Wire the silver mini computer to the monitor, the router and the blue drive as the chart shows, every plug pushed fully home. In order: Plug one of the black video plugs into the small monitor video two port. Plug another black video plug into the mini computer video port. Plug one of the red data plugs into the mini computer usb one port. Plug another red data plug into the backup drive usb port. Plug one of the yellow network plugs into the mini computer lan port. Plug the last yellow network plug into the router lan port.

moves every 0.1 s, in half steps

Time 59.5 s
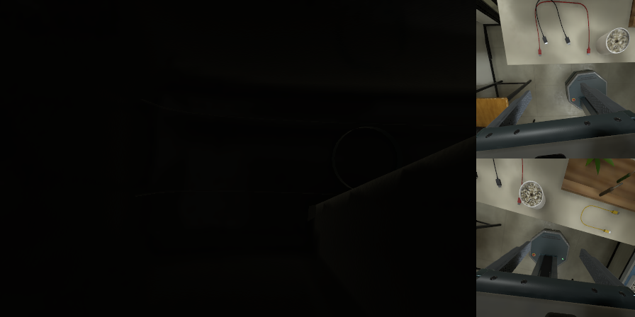C544 R528582317500600500600500491128e603546340 L425582337500600500600500491128e372504271

R501498497 L501498497
B500503500
B500510500
B501519500
B502529500
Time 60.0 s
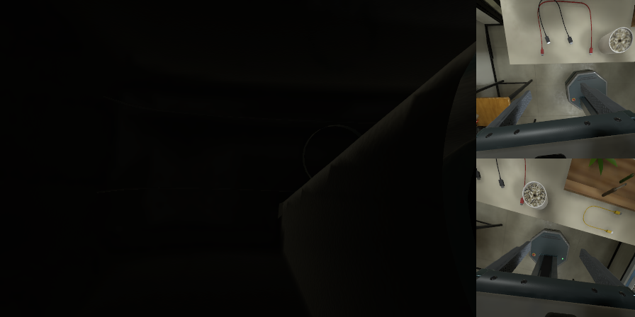C544 R523582317500600500600500491128e598546341 L420582337500600500600500491128e368504271

B502539500
B502547500
B503553500
B503559499
B503563499
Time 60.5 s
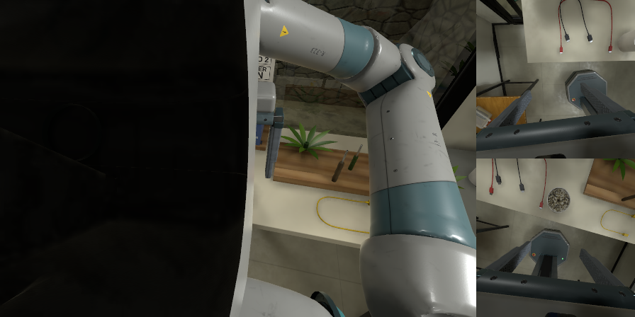C544 R495582321500600500600500491128e573546344 L392582341500600500600500491128e342504275

B504566500
L501498497 B504568500
B503568500
B503566500
B503562500
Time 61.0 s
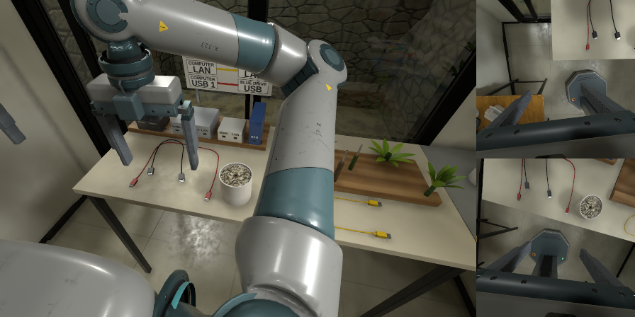C544 R459582326500600500600500491128e537546349 L356582346500600500600500491128e307504280

B503558499
B503552500
R506500498 B502545500
B502536500
B502528500
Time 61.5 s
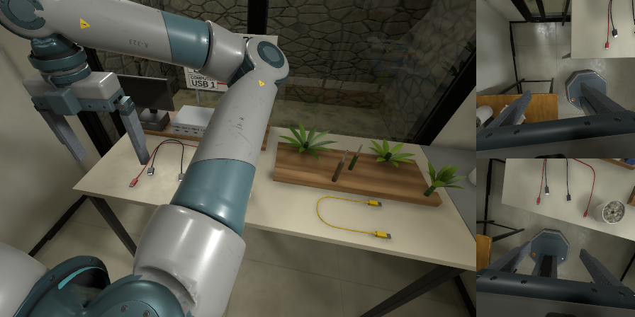C544 R435582330501600500600499491128e512546353 L332582350500600500600500491128e281503284

B501518500
B500509500
hold
hold
hold
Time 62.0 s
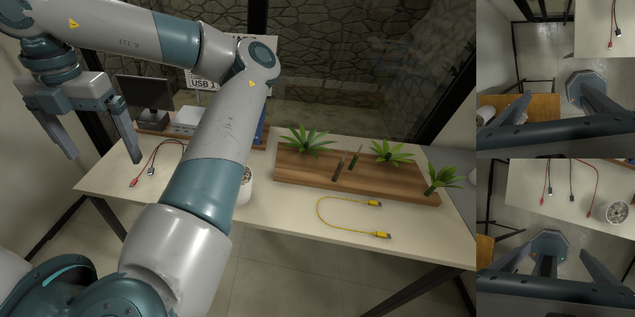C544 R432582330500600500600500491128e507546353 L329582350500600500600500491128e276503285

hold
hold
hold
hold
hold
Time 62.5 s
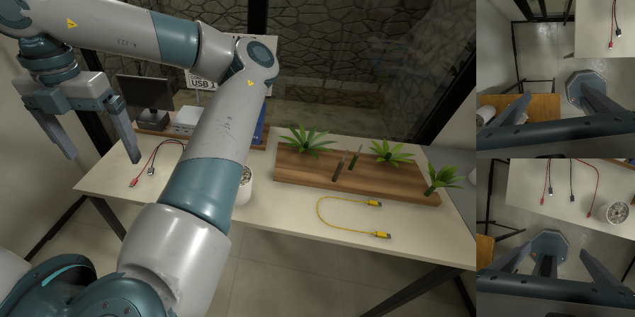C544 R432582330500600500600500491128e506546354 L329582350500600500600500491128e276504285

R507512512500506500488e517500495
R509524526502514499473e533486486
R514538542504534500500e555460470
R517544549506552499486e559438459
R521546554510568498500e550444463
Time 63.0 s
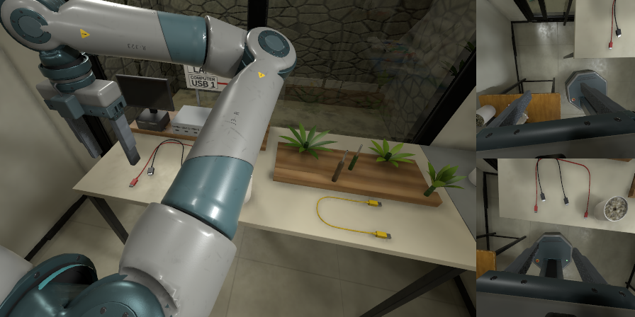C544 R434589337501600501596499471087e513541350 L329582351500600500600500491128e276504285

R521546554510576498487
R521544554509580496500
R521544554509582496486
R522544551508582494500
R521544550510582493486
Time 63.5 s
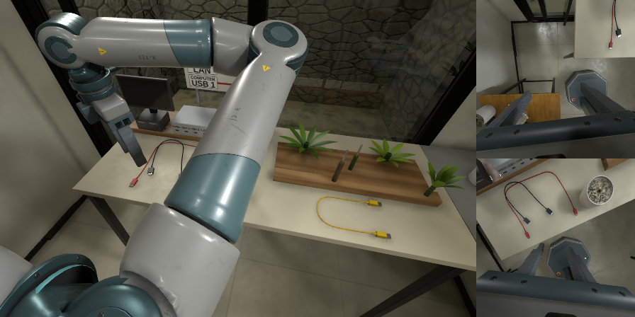C544 R438598348507600505566499425047e517538347 L329582351500600500600500491128e276504285

R521544550508582492500e494502502
R521544548507582491492
R522544547505582491500 L501498497
R522542545504582489500
R522542547504582489500
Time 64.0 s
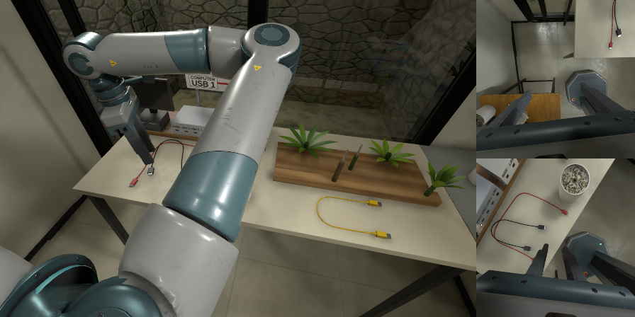C544 R442607358516599501514499401038e516539348 L329582350500600500600500491128e276504285

R522542547502580490500
R522544547502580490500
R520544546500580489500
R519544544498582490500e488522512
R516544543498582490500e488524512
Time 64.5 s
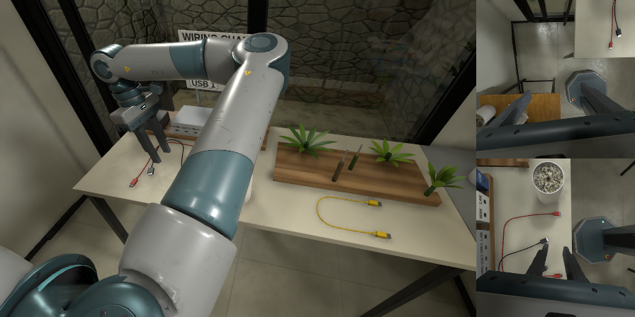C544 R445616368521597489458499409038e513543350 L329582350500600500600500491128e276504285

R518546542496582491500e490526511
R518546542496582491500
R516544543495582493500
R515546539495580493500
R512548538493580494500
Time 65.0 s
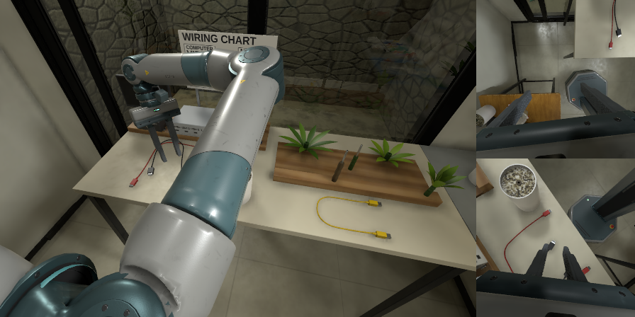C544 R448626377516595474415500447038e511549352 L329582350500600500600500491128e275504285

R511552536494576496500
R512558528495562498500
R512560517497544497500
R509556505497526499500
R507546497
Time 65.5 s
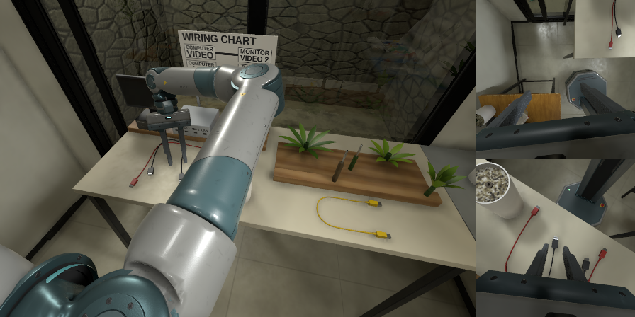C544 R450637381507594466402500480038e512557354 L329582350500600500600500491128e275504285

R504530494
hold
hold
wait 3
R503498497
R503496497
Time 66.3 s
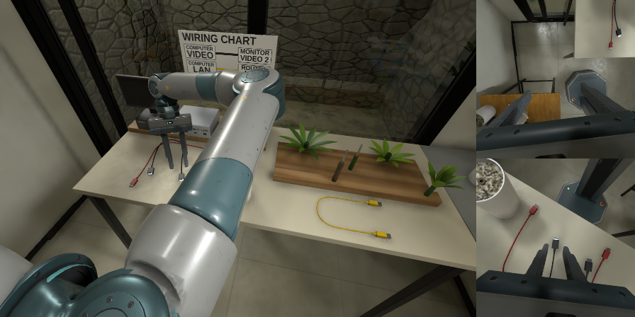C544 R450640381507594466402500481038e513559354 L329582350500600500600500491128e275504285

R503496497
R503496497
hold
hold
R503516492
R504532489501498502500
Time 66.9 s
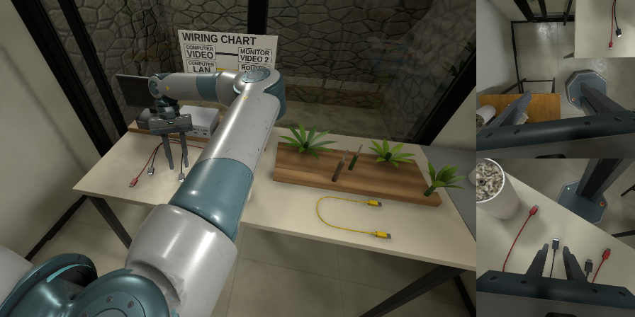C544 R451641380507594466402500481038e514559353 L329582350500600500600500491128e275504285

R506544484
R504544485
R505536487
R504528489e502508499
R504518494e498504501
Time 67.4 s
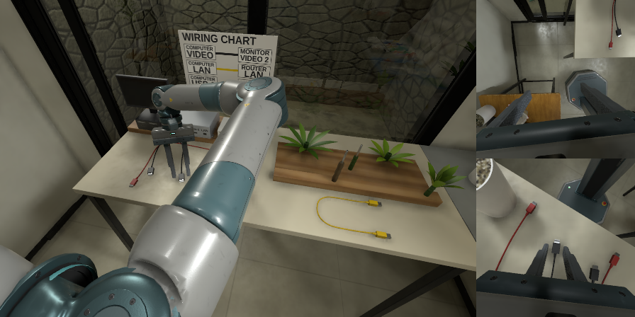C544 R451649378506594466402499480038e515564353 L329582350500600500600500491128e275504285

Re496502502
hold
R501500497500500500462
hold
hold
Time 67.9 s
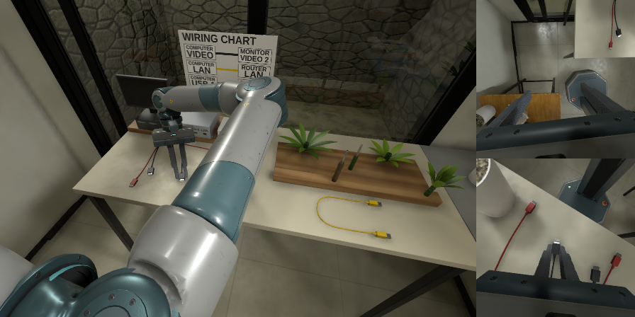C544 R452650378507594466402500480019e515564353 L329582350500600500600500491128e275504285

R501498497
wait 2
R499480498
R496462502502498499500
R487448510502490499500
R476446519500476500500
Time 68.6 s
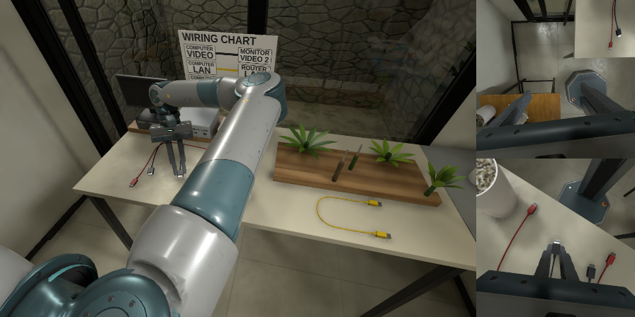C544 R450644379508594467403500477019e514561353 L329582350500600500600500491128e275504285

R469456529500456500500
R469468535500440500500
R470480537500428500500
R472484536502422499500
R472488536502420499500
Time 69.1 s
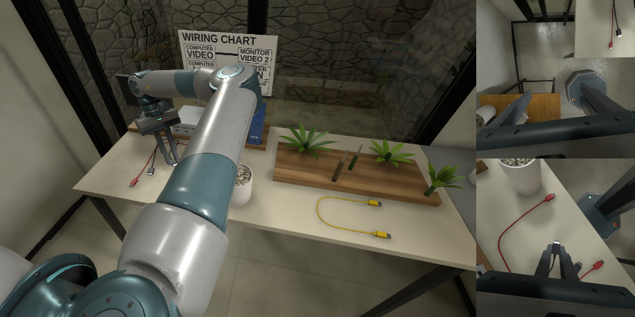C544 R444639386521594473422500438019e501559357 L329582351500600500600500491128e276504285

R471492539502420499500
R469494539502420499500
R470496541500418500500
R467498540501418502500
R467498540501418502500
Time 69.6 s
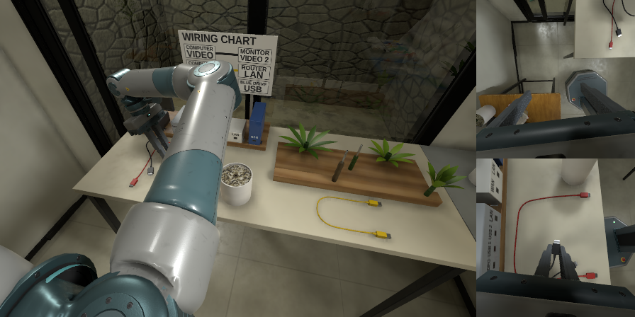C544 R438638394532594489467500405019e489558359 L329582350500600500600500491128e276504285

R465498541503420501500
R465496541502420499500
R463496540502420499500e470490500
R461498541500418500500e476492500
R460498539501418502500e478490501
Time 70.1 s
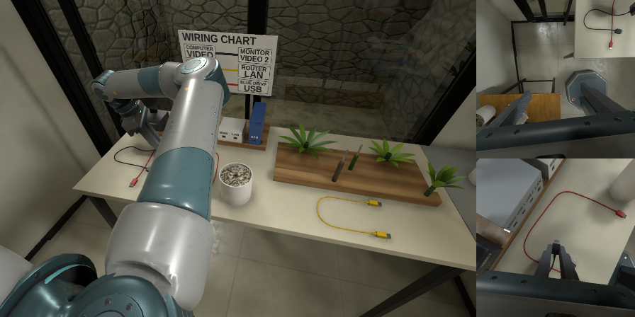C544 R430638403533594508523500403019e483556360 L329582350500600500600500491128e276504285

R460500539501418502500e487498501
R458500540501420502500
R458498538500420500500
R458498538500420500500
R458496538500418500500
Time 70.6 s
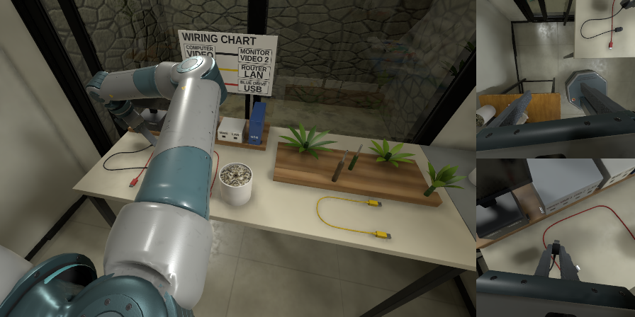C544 R421638411524594524571500430019e481556360 L329582350500600500600500491128e276504285

R457498536501418502500
R457498536501420502500
R454498544501428502500
R455498552500440500500
R464498557500460500500
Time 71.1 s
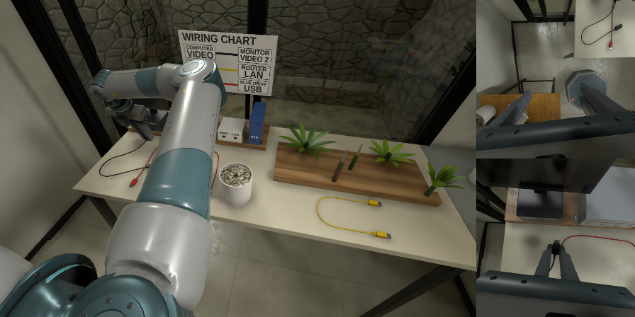C544 R412638420509595531596500473019e481558360 L329582350500600500600500491128e276504285

R479500557
R493500549503492501500
R503500538
R505498522
hold
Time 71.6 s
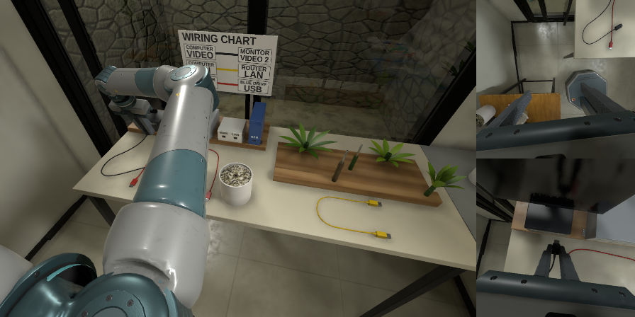C544 R411639429507594532598500479019e476560360 L329582350500600500600500491128e276504285

hold
hold
R505498507
R506498513
R505498515
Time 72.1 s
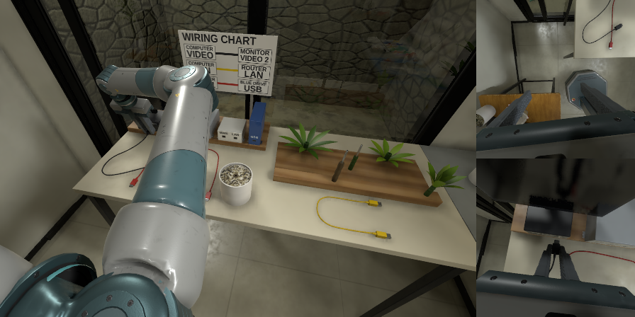C544 R411639431507594532598500479019e476561360 L329582350500600500600500491128e276504285

R505498515
R503498512
R503498512
R504498514
R505496517
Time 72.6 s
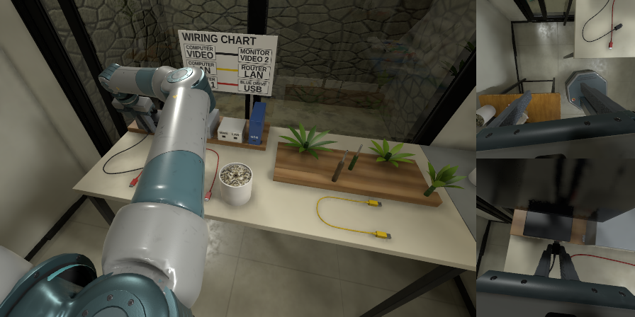C544 R412639433507595531598500479019e474562360 L329582350500600500600500491128e276504285

R507496521
R506496524
R507496521
hold
R504498509
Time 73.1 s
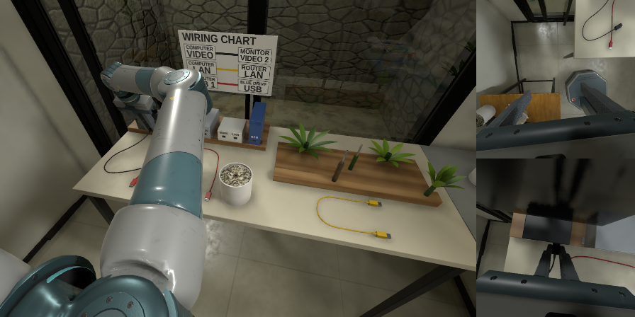C544 R412639434507595530598499479019e472563360 L329582350500600500600500491128e276504285

R502498504
R502498499
R501498497
R500498496
hold
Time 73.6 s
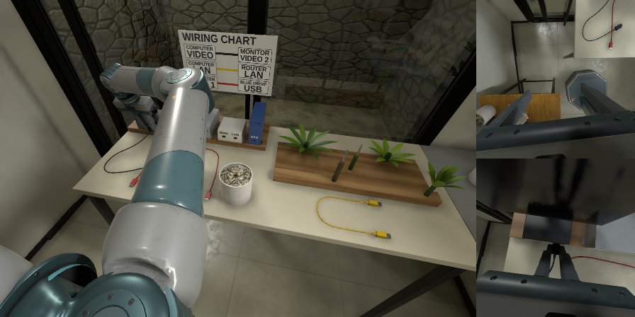C544 R412639435507594532598500479019e474562361 L329582351500600500600500491128e276504285

hold
hold
R502496499
R503496501500500500514
R503496501500500500511
hold
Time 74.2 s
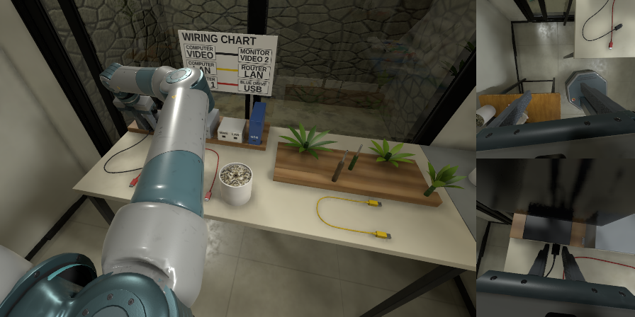C544 R412639435507594532598500479030e473562361 L329582350500600500600500491128e276504285

hold
R503496497
R500480491
R500462480
R500444459500506500500
R505440437498516501500
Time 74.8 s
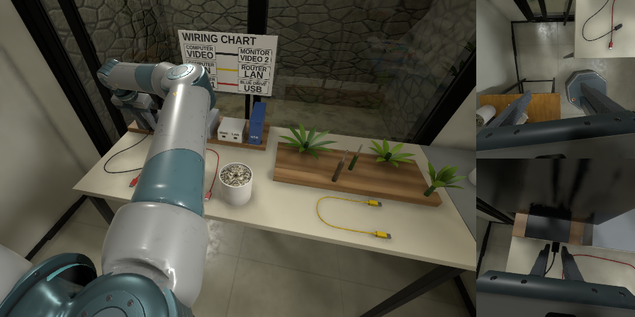C544 R412635432507594532598500478030e475559360 L329582351500600500600500491128e276504285

R512450416496538502500
R518466405493558503500
R521486397491574504500
R521498393492580506500
R520508391492582506500
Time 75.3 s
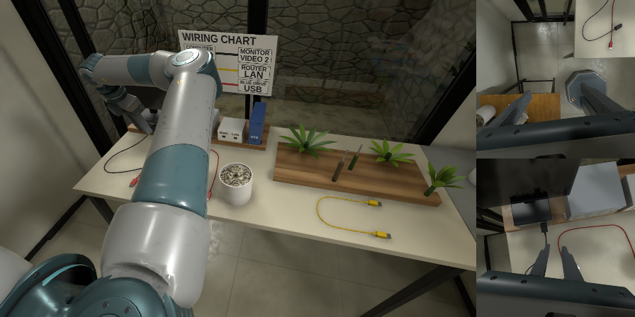C544 R414628415516596525583501444030e479552359 L329582350500600500600500491128e276504285

R517514388492582506500e508496499
R518520390492582508500e511498500
R516526397492580508500e520508500
R518534416494568507500e519518503
R517542438495550504500
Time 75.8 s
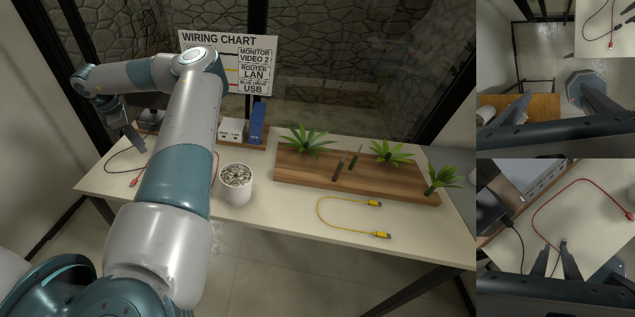C544 R417633394520597511542501409030e483551359 L329582350500600500600500491128e276504285

R515544463497530503500
R512540482
R508526492498506501500
R505514496
hold
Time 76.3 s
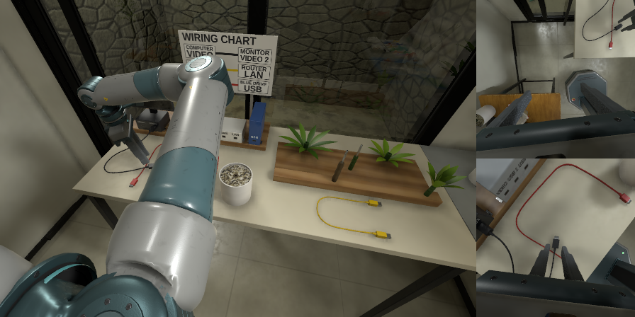C544 R419640390520598506529500404030e485556359 L329582350500600500600500491128e276504285

hold
hold
hold
R506514499
R510528502
R512540502
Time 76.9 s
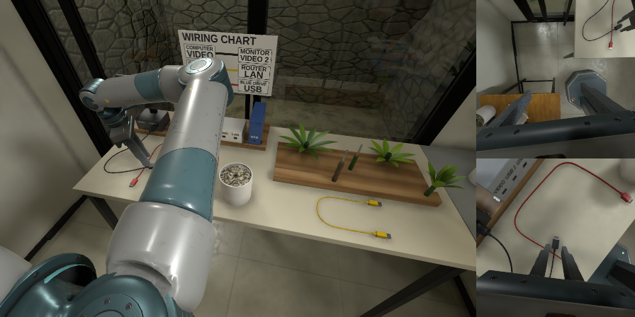C544 R420642390520598506529500404030e485557360 L329582350500600500600500491128e276504285

R512542502
R511536500
R510528498
R506516499
hold
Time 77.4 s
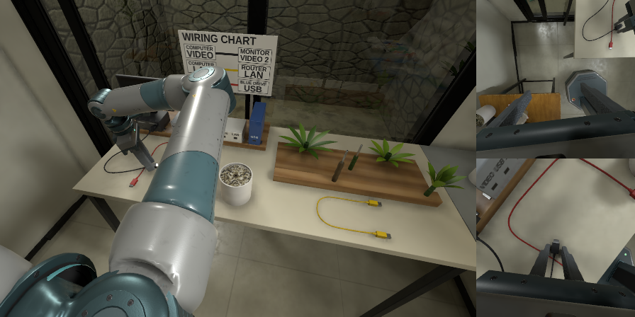C544 R421649390520598506529500404030e486561360 L329582350500600500600500491128e276504285

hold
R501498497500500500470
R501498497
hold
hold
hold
